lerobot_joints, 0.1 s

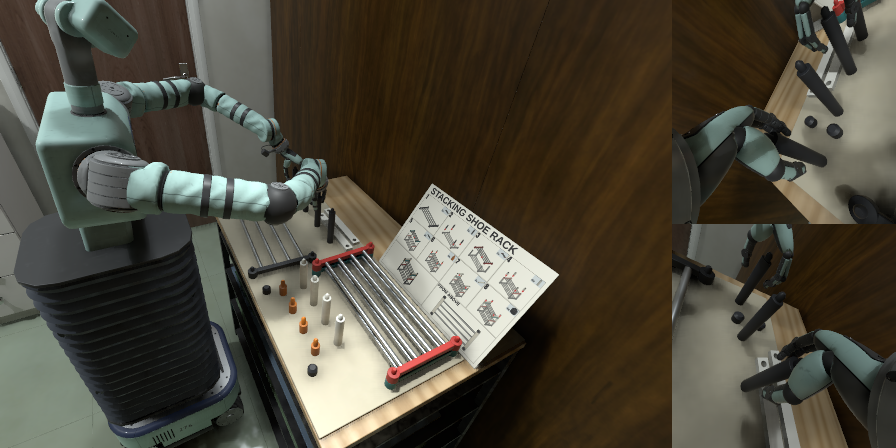R joints 76 37 -76 74 86 -48 24, 595 -45 104, 1 0 -100, 71 70 1, 40, tips 13 13 104, 20 65 106, 5 66 105. L joints 77 52 -85 84 80 -42 40, 595 156 103, 0 0 -100, -86 50 0, 40, tips 13 -13 104, 20 -65 106, 5 -66 105. Torso joints 280. Base. Camera 120 -947 783, 42 68 -60, 88 -48 7
{"right_j1.pos": 75.8, "right_j2.pos": 37.0, "right_j3.pos": -76.1, "right_j4.pos": 74.3, "right_j5.pos": 86.4, "right_j6.pos": -47.9, "right_j7.pos": 24.1, "right_grip.pos": 50, "right_thumb_x.pos": 12.8, "right_thumb_y.pos": 12.7, "right_thumb_z.pos": 104.5, "right_index_x.pos": 19.8, "right_index_y.pos": 65.4, "right_index_z.pos": 105.6, "right_middle_x.pos": 5.3, "right_middle_y.pos": 65.5, "right_middle_z.pos": 105.2, "left_j1.pos": 77.2, "left_j2.pos": 52.4, "left_j3.pos": -85.0, "left_j4.pos": 84.2, "left_j5.pos": 79.5, "left_j6.pos": -41.7, "left_j7.pos": 40.4, "left_grip.pos": 50, "left_thumb_x.pos": 12.7, "left_thumb_y.pos": -12.8, "left_thumb_z.pos": 104.3, "left_index_x.pos": 19.8, "left_index_y.pos": -65.4, "left_index_z.pos": 105.6, "left_middle_x.pos": 5.3, "left_middle_y.pos": -65.6, "left_middle_z.pos": 105.1, "t1.pos": 279.7, "forward.pos": 0.0, "left.pos": 0.0, "turn_left.pos": 0.0}

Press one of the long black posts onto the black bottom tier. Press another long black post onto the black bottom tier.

{"right_j1.pos": 75.7, "right_j2.pos": 36.6, "right_j3.pos": -76.2, "right_j4.pos": 73.6, "right_j5.pos": 86.9, "right_j6.pos": -48.1, "right_j7.pos": 23.6, "right_grip.pos": 34, "right_thumb_x.pos": 12.8, "right_thumb_y.pos": 21.2, "right_thumb_z.pos": 104.5, "right_index_x.pos": 19.9, "right_index_y.pos": 56.4, "right_index_z.pos": 105.6, "right_middle_x.pos": 5.3, "right_middle_y.pos": 57.5, "right_middle_z.pos": 105.1, "left_j1.pos": 77.0, "left_j2.pos": 51.9, "left_j3.pos": -85.0, "left_j4.pos": 83.6, "left_j5.pos": 79.4, "left_j6.pos": -41.5, "left_j7.pos": 40.2, "left_grip.pos": 34, "left_thumb_x.pos": 12.7, "left_thumb_y.pos": -21.8, "left_thumb_z.pos": 104.3, "left_index_x.pos": 19.8, "left_index_y.pos": -56.4, "left_index_z.pos": 105.6, "left_middle_x.pos": 5.3, "left_middle_y.pos": -57.5, "left_middle_z.pos": 105.1, "t1.pos": 279.7, "forward.pos": 0.0, "left.pos": 0.2, "turn_left.pos": 0.0}
